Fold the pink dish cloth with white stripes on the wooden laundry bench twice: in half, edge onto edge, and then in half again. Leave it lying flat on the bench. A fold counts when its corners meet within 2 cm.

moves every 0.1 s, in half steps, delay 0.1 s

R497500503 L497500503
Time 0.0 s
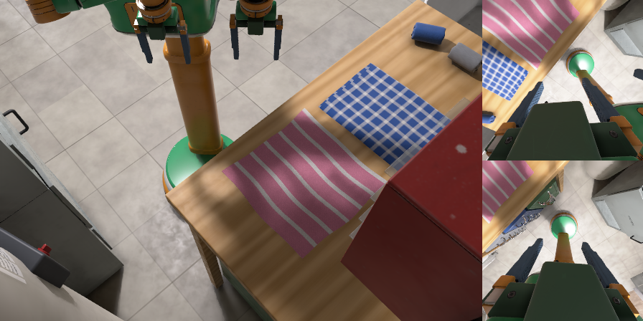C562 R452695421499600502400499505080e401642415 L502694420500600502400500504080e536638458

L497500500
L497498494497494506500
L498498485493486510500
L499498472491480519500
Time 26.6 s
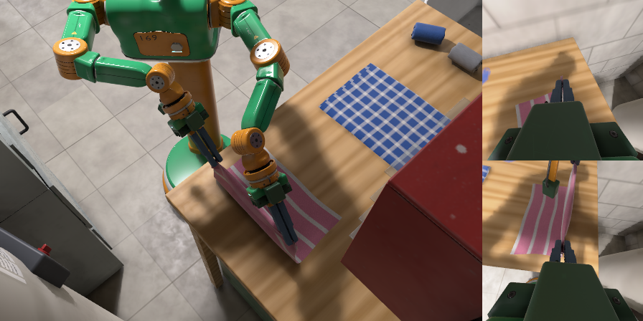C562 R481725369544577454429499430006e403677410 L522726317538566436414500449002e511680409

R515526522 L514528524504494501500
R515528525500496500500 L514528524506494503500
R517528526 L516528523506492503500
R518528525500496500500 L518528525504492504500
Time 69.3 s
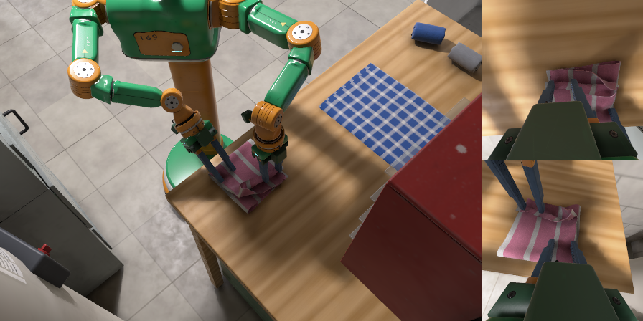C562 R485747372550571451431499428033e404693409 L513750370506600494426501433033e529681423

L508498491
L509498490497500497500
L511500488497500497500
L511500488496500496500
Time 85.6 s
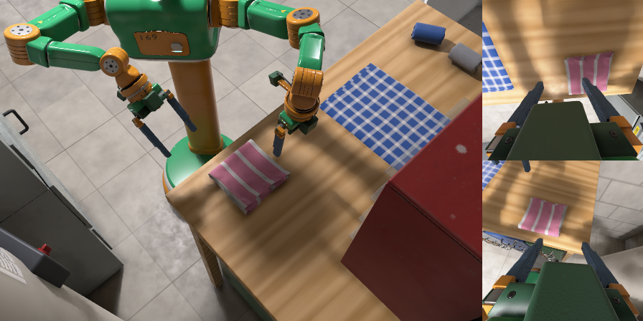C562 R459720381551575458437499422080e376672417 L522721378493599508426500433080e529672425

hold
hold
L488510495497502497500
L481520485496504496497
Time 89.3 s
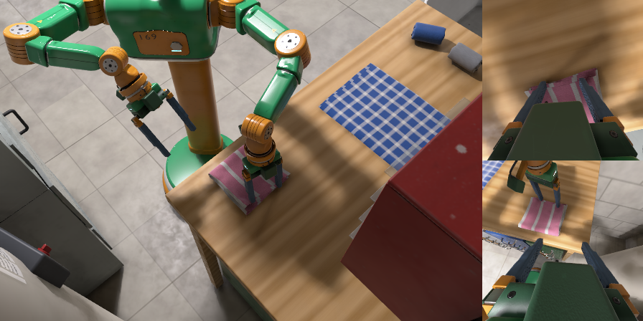C562 R459720381551576459438499422080e376672417 L508752359508599486415499447071e523682416

L499506499499500501504
L496506499
hold
hold
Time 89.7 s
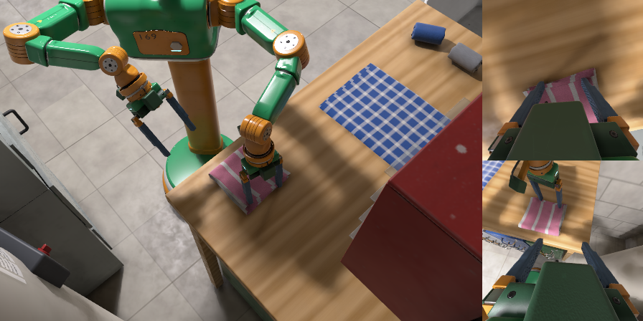C562 R459720381551576459438499422080e377672417 L507752359508599486415499447075e522682416

hold
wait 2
L497500500
L499494501
L500488500
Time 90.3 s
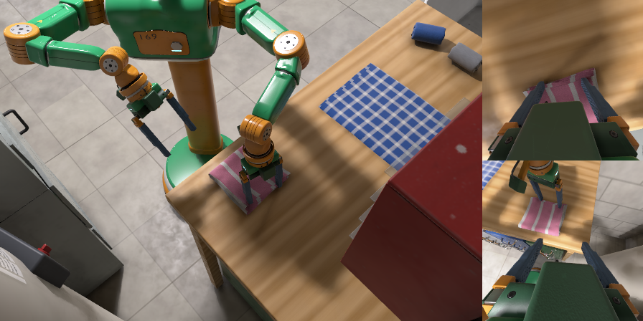C562 R459720381550576459438499422080e377672417 L507751359508599486415499447075e523682416

L503484503499500501490
L504486504
L504492504
L504500504
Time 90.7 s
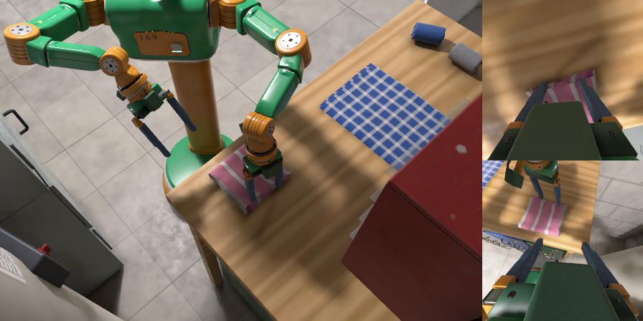C562 R459720381550576459438499422080e376671417 L508749359507599485415498447065e524681417

L503508503
L500512503
L499512501
L497510503
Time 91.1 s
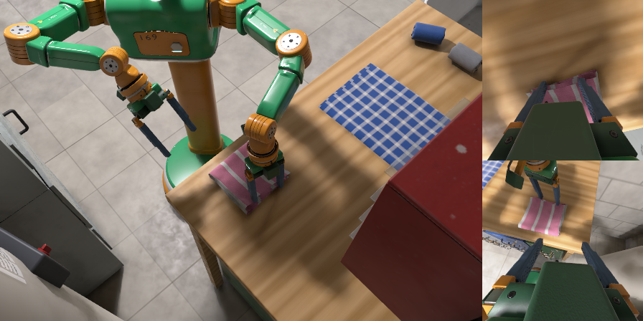C562 R459720381550576459438499422080e376671417 L509751359507599486415498447065e524682417

L497508503
L499506504
L500506503500500500503
L499504501
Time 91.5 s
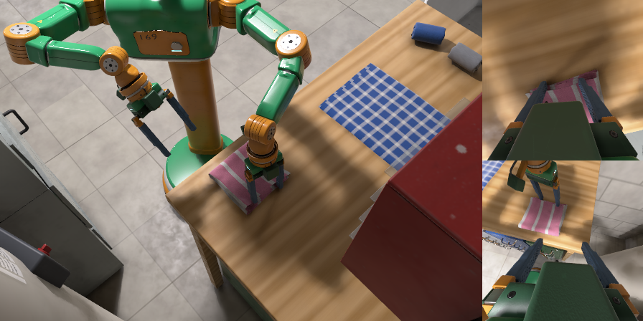C562 R459720381551576459438499422080e376671417 L509752359507599485415498447068e524682417

L497504500500500500504
L496504499
L497504500500500500504
L497504500
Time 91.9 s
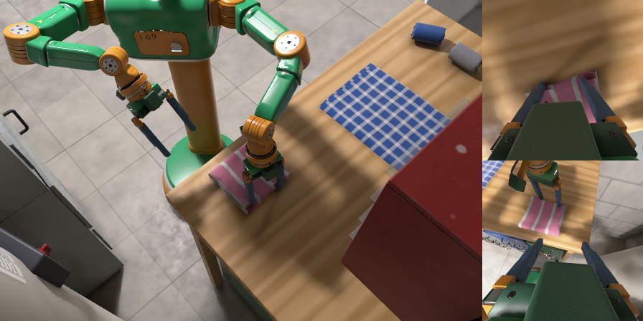C562 R459720381550576459438499422080e377672417 L508752358508599486415499448075e523682416

L497504500
hold
hold
hold
L500502500
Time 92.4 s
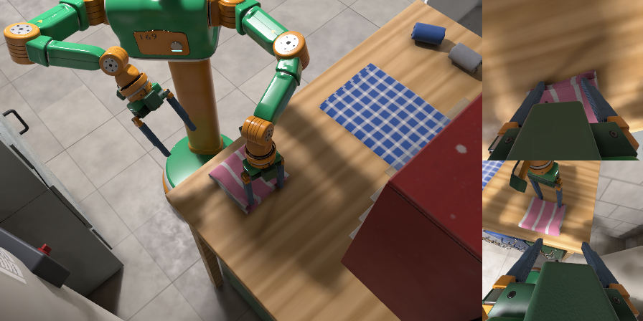C562 R459720381550576459438499422080e377672417 L508752358508599486415499447075e522682416

L500498500
L499496501
L499492501
L501486501500500503500
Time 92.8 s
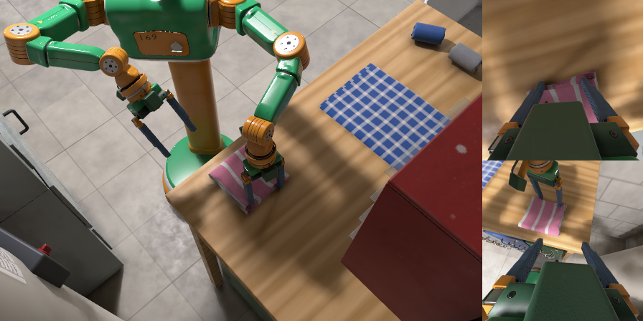C562 R459720381550576459437499422080e376672417 L508751358507599486415499448075e523682416

L503482500
L504476498501500501500
L506472497503500500500
L504470501506496503500
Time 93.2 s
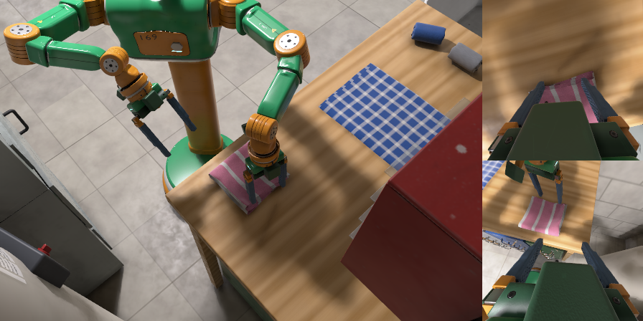C562 R459720381550576459438499422080e376671417 L509747357506599487415498447075e522680416

L500468506507494504500
L500466508509492502500
L503462511510492504500
L504460517509492505500
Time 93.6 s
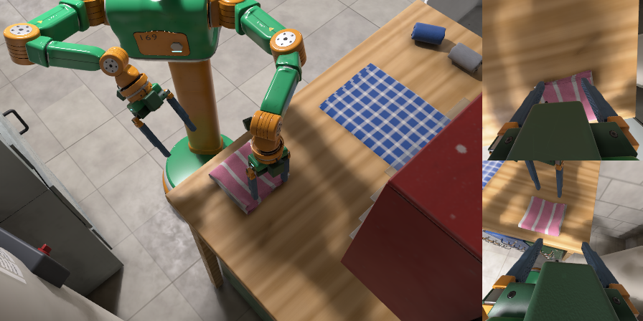C562 R459720381550576459437499422080e376671417 L510740358503600494418499443075e519678414

L504458520509494505503
L507458522507494504500
L508460524507494504500
L509460525509494502500
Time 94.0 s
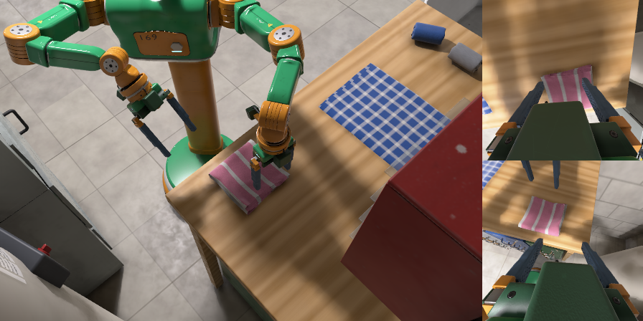C562 R459720381550576459438499422080e376671417 L512731362499600499421499439078e519675415

L511460524509494502500
L508466521506494503500
L506472517506496503500
L503484511
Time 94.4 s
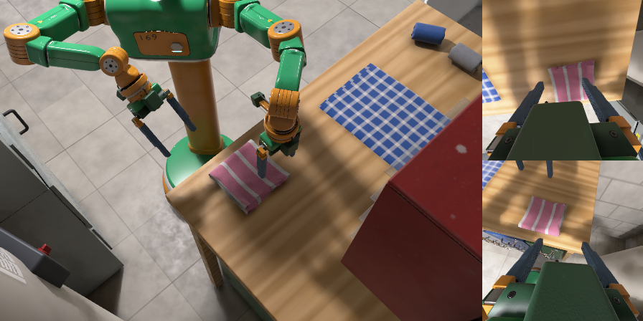C562 R459720381550576459438499422080e376671417 L514724366497600504423500436078e518672416

L499494507
hold
hold
hold
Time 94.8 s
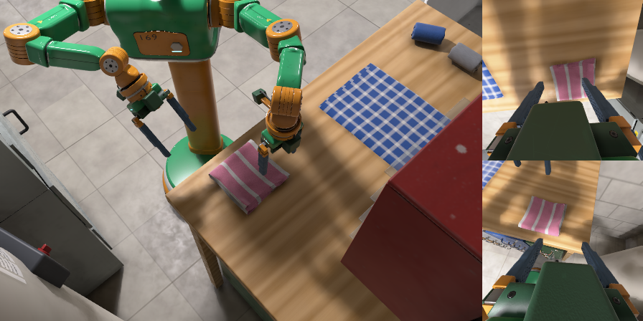C562 R459720381550576459438499422080e376671417 L514723366497600505423500436078e518672415

hold
hold
hold
hold
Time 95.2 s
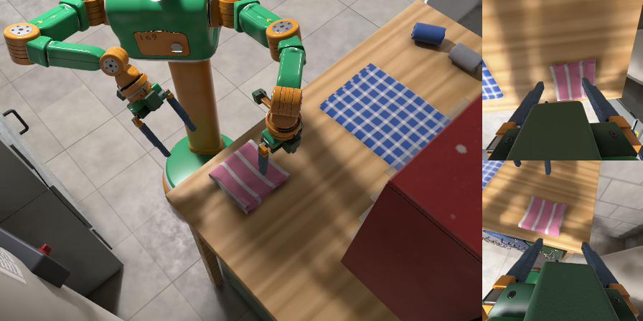C562 R459720381550576459438499422080e376671417 L514723366497600505423501436078e518672415

hold
hold
hold
hold
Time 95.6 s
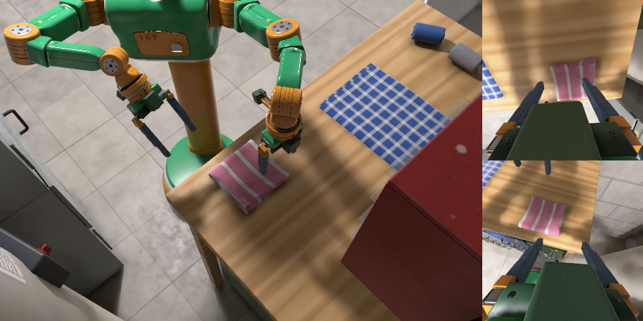C562 R459720381550576459438499422080e376671417 L514723366497600505423501436078e518672415

done
